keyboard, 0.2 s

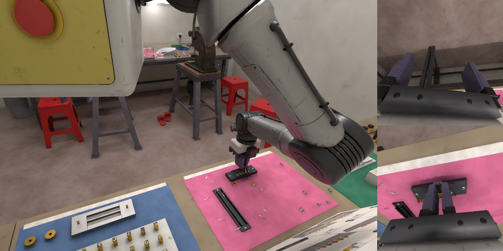R 214 512 609, 0 100 0, 91 0 42, 10. L -464 372 832, 0 100 0, 99 0 10, 94. Base. Camera 554, 2 51 86, 100 -3 0

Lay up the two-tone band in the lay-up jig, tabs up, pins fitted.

R> d1 f2 x1
